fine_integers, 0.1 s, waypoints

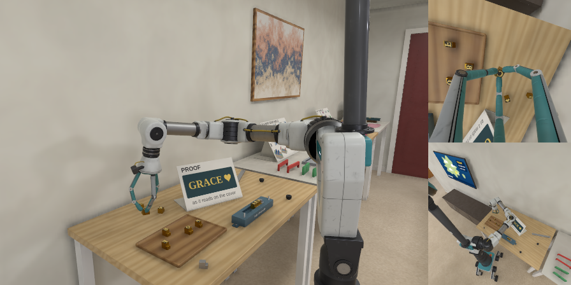R 652 -82 93, 14 2 -99, 76 -64 10, 15, tips 0 -12 198, 14 6 199, -14 6 199. Base. Camera 160 769 544, 26 -94 -21, -96 -26 0
65167,-8160,9301,27989,13160,2149,1531,0,-1176,19818,1400,642,19897,-1361,631,19902,0,0,0

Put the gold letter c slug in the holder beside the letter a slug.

54266,-15415,9749,29616,7205,5055,47,0,-879,19722,400,342,19597,-376,320,19600,-9,28,2
